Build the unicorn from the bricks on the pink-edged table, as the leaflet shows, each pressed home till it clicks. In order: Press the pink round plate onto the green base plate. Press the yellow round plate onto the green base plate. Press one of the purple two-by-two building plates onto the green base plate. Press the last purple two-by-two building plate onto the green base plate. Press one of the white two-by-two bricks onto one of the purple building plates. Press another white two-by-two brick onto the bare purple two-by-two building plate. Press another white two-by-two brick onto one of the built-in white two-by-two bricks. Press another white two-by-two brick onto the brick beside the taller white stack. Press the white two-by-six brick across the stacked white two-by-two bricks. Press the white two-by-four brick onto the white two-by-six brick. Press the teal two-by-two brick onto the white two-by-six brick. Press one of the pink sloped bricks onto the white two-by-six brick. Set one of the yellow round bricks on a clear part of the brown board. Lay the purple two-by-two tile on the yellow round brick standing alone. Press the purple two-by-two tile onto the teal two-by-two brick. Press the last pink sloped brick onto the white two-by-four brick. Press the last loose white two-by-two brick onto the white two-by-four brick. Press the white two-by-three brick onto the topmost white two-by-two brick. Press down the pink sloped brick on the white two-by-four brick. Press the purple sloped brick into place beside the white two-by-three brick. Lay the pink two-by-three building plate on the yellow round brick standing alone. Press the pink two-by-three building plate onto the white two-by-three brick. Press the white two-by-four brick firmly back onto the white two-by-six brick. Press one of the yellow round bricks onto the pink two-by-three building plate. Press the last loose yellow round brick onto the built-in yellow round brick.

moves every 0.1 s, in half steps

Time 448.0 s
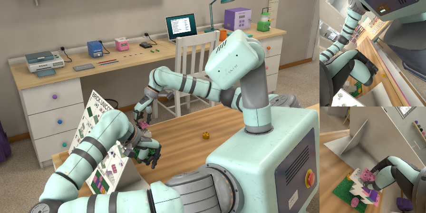C526 R476656530499600498412498453017t513517604i513557606m505536557e566631534 L488645445503600501416503446000t518463567i515460605m505463563e436623372

hold
hold
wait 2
R503496500
hold
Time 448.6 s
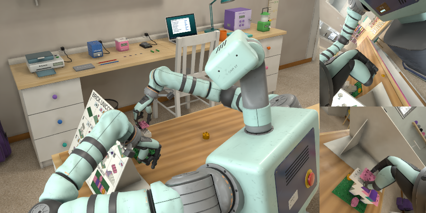C526 R477656530499600498412498453018t513517604i513557606m505537556e566631534 L488645445503600501416503446000t518463567i515460605m505463563e436623372

hold
R503502500
R503508500500498500500
R503512500
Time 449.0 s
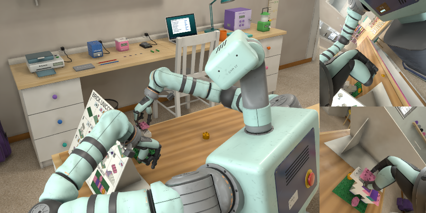C526 R477658530499600498412498452018t513517604i513557606m505537556e566632534 L488645445503600501416503446000t518463567i515460605m505463563e436623372

R503510500
R502508499
R502506499
R502504499
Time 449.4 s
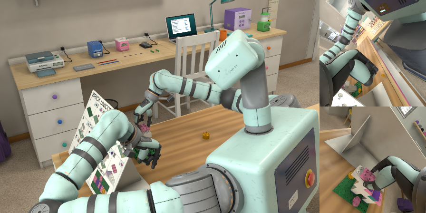C526 R477660530499600498412498452018t513517604i513557606m505537556e566633533 L488645445503600501416503446000t518463567i515460605m505463563e436623372

hold
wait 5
R502496499
R502494499
R503494497
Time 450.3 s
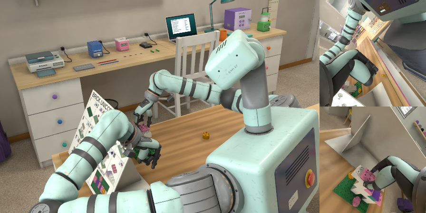C526 R477660530499600498412498452018t513517604i513557606m505537556e566633533 L488645445503600501416503446000t518463567i515460605m505463563e436623372

R502496496
hold
R502500499
R502502499
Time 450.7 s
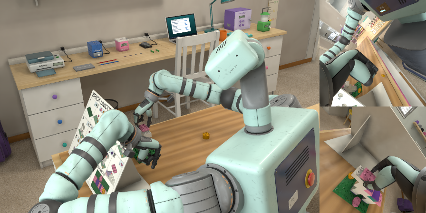C526 R477660530499600498412498452018t513517604i513557606m505537556e566633533 L488645445503600501416503446000t518463567i515460605m505463563e436623372

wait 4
Rt501513498i501488497
R503500497t501513497i501487496
Rt500504499i500496499
R502498499t500499500i501501500
Rt500498500i500502500
Rt500498500i500502500
Rt500497500i500503500
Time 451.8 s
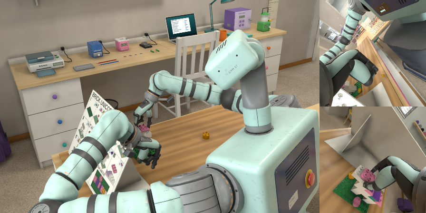C526 R477661530499600498412498452020t513516604i512559605m505537556e566634533 L488645445503600501416503446000t518463567i515460605m505463563e436623372

Rt500494500i500507500m500500501
Rt500495500i500507500m500499504
Rt500498500m500500505
Rt500501500m500500504
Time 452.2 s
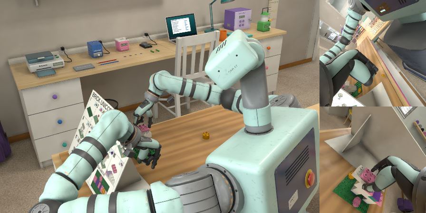C526 R477661530499600498412498452028t512511604i512566605m505537559e566634533 L488645445503600501416503446000t518463567i515460605m505463563e436623372

Rm500500503
hold
R503494500
R502490499
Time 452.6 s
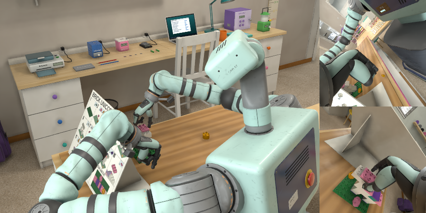C526 R477660530499600498412498452027t512512604i512567605m505537562e566634533 L488645445503600501416503446000t518463567i515460605m505463563e436623372

R502484499
R501476502
R500472506
R498472507
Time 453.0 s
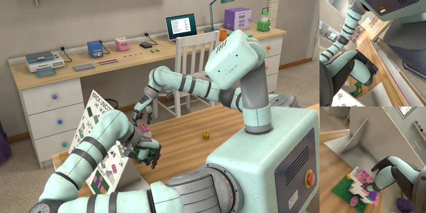C526 R476656531499600498412498452027t513512604i512567605m505537562e565631534 L488645445503600501416503446000t518463567i515460605m505463563e436623372

R497476505
R500484503
R503492500
hold
hold
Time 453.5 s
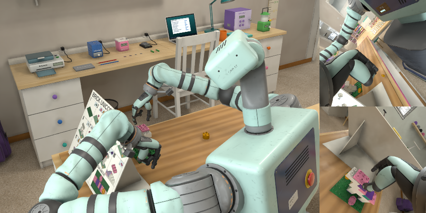C526 R476653532499600498412498452027t513512604i512567605m505537562e564629534 L488645445503600501416503446000t518463567i515460605m505463563e436623372

hold
Rt513507501i501509500m500500505
Rt534523495i503525496m499509527
Rt544541482i505540487m498544543
Rt532554467i507542478m498582525
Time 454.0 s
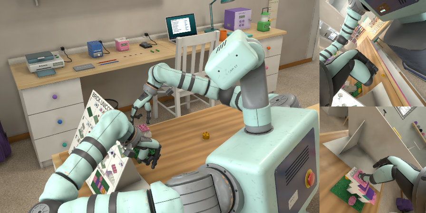C526 R476653532499600498412498452024t536524604i514583604m504539580e564629534 L488645445503600501416503446000t518463567i515460605m505463563e436623372

Rt502557461i507527483m500582496
Rt488539472
Rt487519487i503505495m501511493
Rt494501502i498493506m500494504
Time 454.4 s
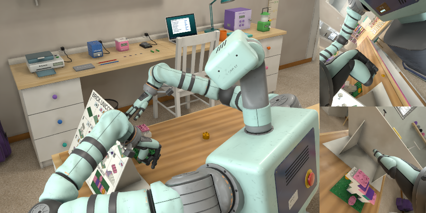C526 R476653532499600498412498452023t550586562i522618585m504625590e564629534 L488645445503600501416503446000t518463567i515460605m505463563e436623372

Rt497488509i493469520m499461516
Rt491475512i492440523m500427499
Rt481466506i496434512m501427472
Rt475463497i499454502m502453460
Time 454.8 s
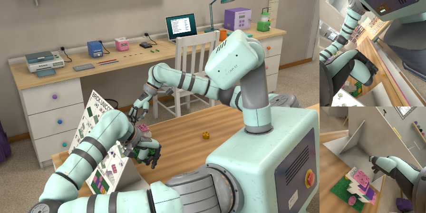C526 R476653532499600498412498452000t539565574i514565608m504553594e564629534 L488645445503600501416503446000t518463567i515460605m505463563e436623372

Rt480473495m501484472
Rt487486496
Rt494494498i500497499m500499494
R502498499t498497498
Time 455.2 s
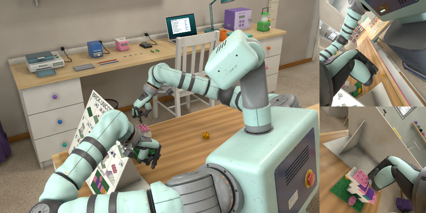C526 R476653532499600498412498452000t519540569i514544606m505537565e564629534 L488645445503600501416503446000t518463567i515460605m505463563e436623372

R503504500501500502500t498498499i500497499
R501508502503500500500i500497499
R501510502504500499500t499499500
R502510499
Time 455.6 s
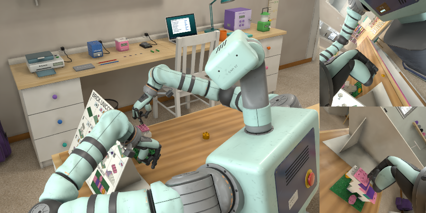C526 R476656533500600500412499452000t518538568i514540604m505537562e565630533 L488645445503600501416503446000t518463567i515460605m505463563e436623372

R503512497i500499500
R502514499
R502516499i500500501
R503520500
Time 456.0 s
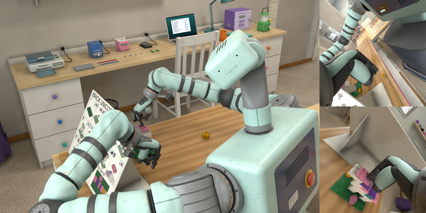C526 R476658532499600500412499452000t518537568i515539604m505537562e565632533 L488645445503600501416503446000t518463567i515460605m505463563e436623372

R503528500
R504532502
R504532502i500502501
R504528505
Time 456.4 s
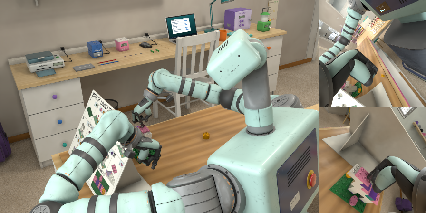C526 R475659531498600500412498452000t518536568i515536603m505537562e564633533 L488645445502600501416503446000t518463567i515460605m505463563e436624372

R505512506
R506496508
R505480506i499505502
R504468502i499506502
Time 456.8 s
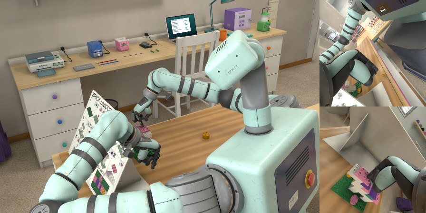C526 R475658533500600499412500452000t518537568i515539604m505537562e564632533 L487645446503600501416503446000t518463567i515460605m505463563e436624372

R505468496i499503501
R503476495i499500500
R503486497i500498499
hold
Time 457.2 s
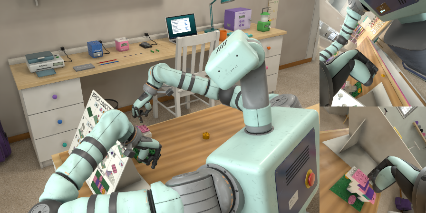C526 R476654532499600500412499452000t518537568i514541605m505537562e564629534 L488645445502600501416503446000t518463567i515460605m505463563e436623372

hold
Ri500499500
R503496497i500500501
hold
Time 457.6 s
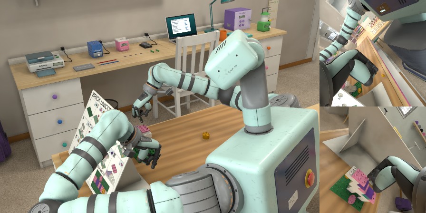C526 R476654533500600500412500452000t518537568i514540605m505537562e564629534 L488645445503600501416503446000t518463567i515460605m505463563e436623372

R500496500
R498496507
R494498515
R488502523500500503500
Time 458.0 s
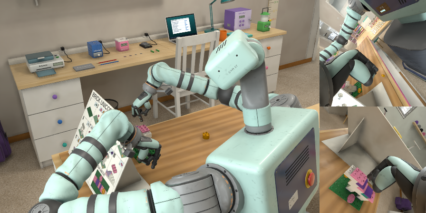C526 R475654534500600500412500452000t518537568i515539604m505537562e563628533 L488645445503600501416503446000t518463567i515460605m505463563e436623372

R483504530500502503500
R488504526500502503500
R494502515
R500500506
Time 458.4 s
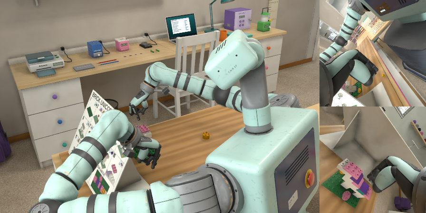C526 R472655540498600499412498453000t518537568i515539604m505537562e559628532 L488645445503600501416503446000t518463567i515460605m505463563e436623372

hold
hold
R502496499
Rt500500506i499509503m500500504
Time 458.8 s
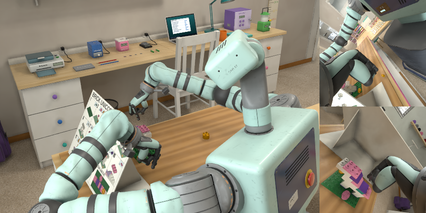C526 R472655540498600499412498453000t518537568i515539604m505537562e559628532 L488645445503600501416503446000t518463567i515460605m505463563e436623372

Rt498493524i499520504m499504519
Rt496473535i502539502m499522536
Rt496458529i504538500m501544537
Rt497460513i503529497m502544523
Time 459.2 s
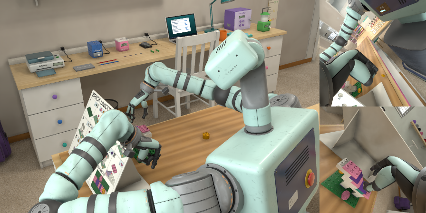C526 R472655540498600499412498453051t514507605i517576608m505565603e559628532 L488645445503600501416503446000t518463567i515460605m505463563e436623372

Rt499477502i504514498m500532508
Rt500489498i503510497m500517500
Rt500495499
hold
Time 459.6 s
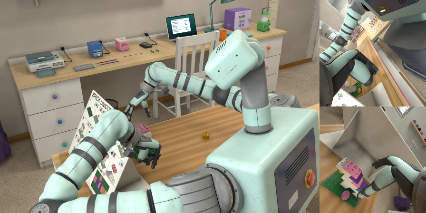C526 R472655540498600499412498453081t513490603i520588605m505589605e559628532 L488645445503600501416503446000t518463567i515460605m505463563e436623372

Rm500501500
R502498499t500502501i500494501m500497500
R502508499t500508501i500488501m500491500
R504520499t500512501i500485501m500488500
R504536499t500512501i500488500m500488500
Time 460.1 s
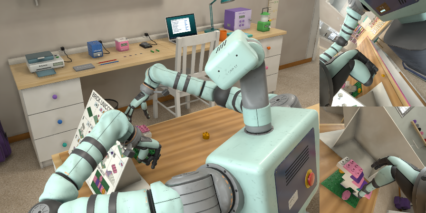C526 R472657540498600499412498453072t513495604i520577605m505582605e560630531 L488645445503600501416503446000t518463567i515460605m505463563e436623372

R503550497498500501500i500495500m500488500
R502552499t500505499i500496500m500495500
R502544499t500503498m500495500
R503530497t500498499i500499500m500499500
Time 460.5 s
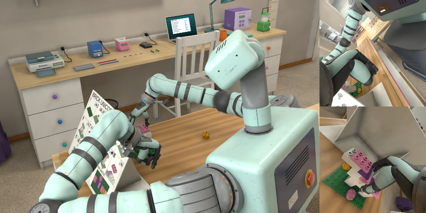C526 R472669540498600498412497453054t513505605i520570605m505572605e560636530 L488645445503600501416503446000t518463567i515460605m505463563e436623372

R503516497t500504500i500495500m500494500
R503506497t499502500i500499500m500499500
Rt500505500i500498500m500498500
Rt500515499i500494500m500494499
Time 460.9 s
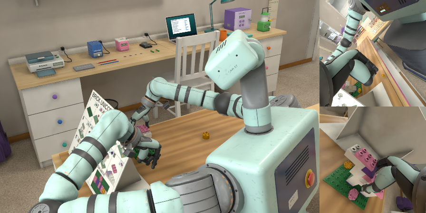C526 R472671540497600499412497453048t513507605i520568605m505569605e560637530 L488645445503600501416503446000t518463567i515460605m505463563e436623372

Rt500502500i500497500m500497500
Rt500504500i500495500m500495500
Rt500503500i500495500m500496501
Rt500504500i500494500m500495500
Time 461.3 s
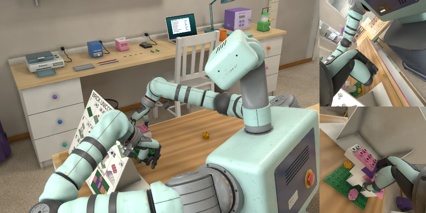C526 R472671540497600499412497453036t513514605i520562606m505563605e560637530 L488645445503600501416503446000t518463567i515460605m505463563e436623372

Rt500504500i500494500m500495500
Rt500504500i500494500m500495500
Rt499500500i500499500m500495500
Rt500502500i500498500m500499500
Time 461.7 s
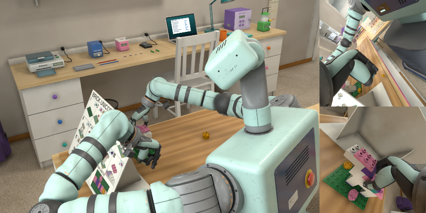C526 R472671540497600499412497453029t513516605i520558606m505558606e560637530 L488645445503600501416503446000t518463567i515460605m505463563e436623372

R503498500t501512497i499493498m500496498
R503502500t502523494i499488497m500492497
R502504499t503528491i498485495m500488495
R502508499
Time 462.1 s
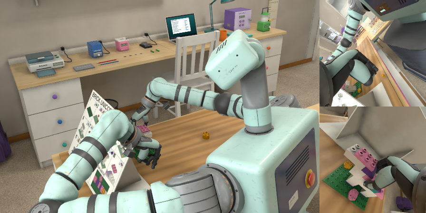C526 R472672540497600499412497453026t513519604i520557605m506557605e560637530 L488645445502600501416503446000t518463567i515460605m505463563e436623372

R502512499t502528491i498485495m499488495
R502512499
R503512497t503528491
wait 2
R502504499t503521494i498489497m500491497
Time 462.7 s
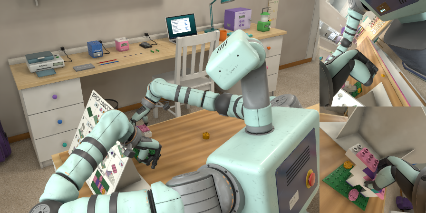C526 R472672540497600499412497453026t512518604i520556605m505557604e560638529 L488645445503600501416503446000t518463567i515460605m505463563e436623372

R502496499t501507499i499496499m500497499
R502494499t500499500i500501500m500501500
R504490499m500501500
R504474499t500499500i500502500m500502500
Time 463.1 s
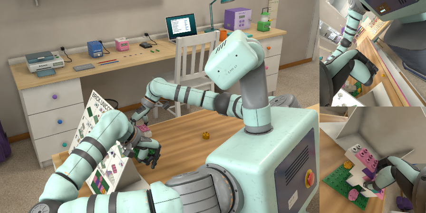C526 R472672540498600499412497453030t512516605i520558605m505558605e560637530 L487645445503600501416503446000t518463567i515460605m505463563e436623372

R503456497t500498500i500502500m500502500
R502448496t500495500i500507500m500506500
R502446499t500491499i500511500m500510500
R502446499t500494500i500509500
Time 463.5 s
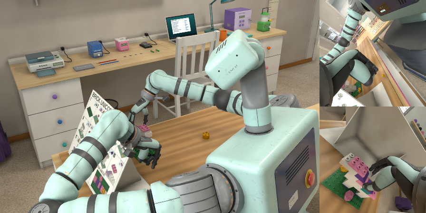C526 R472662540497600499412497453040t512511605i520564606m505564605e560632531 L488645445503600501416503446000t518463567i515460605m505463563e436623372

R502448499t500497500
R502464499
R503484497
hold
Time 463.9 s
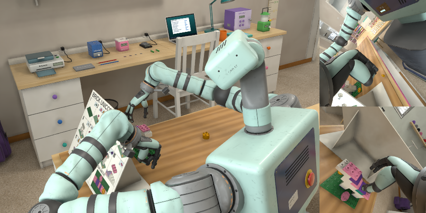C526 R472655540497600499412497453049t512508605i520569605m505569605e559629532 L488645445503600501416503446000t518463567i515460605m505463563e436623372

hold
R515494503t501504500i500497500m501498500
R532492507t501506500i500498500
R560500515t501515498i499493499m500494499
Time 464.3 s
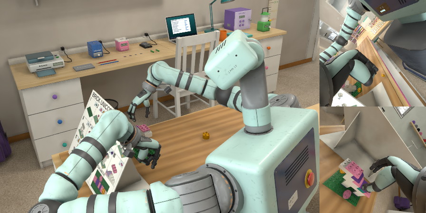C526 R475654541497600499412497453044t513511605i520568605m506568605e563629533 L487645445503600501416503446000t518463567i515460605m505463563e436623372

R583510521t500502500i500499500m500499500
R596518527t500498500m500499501
R598520527499500498500m500501501
R598524527
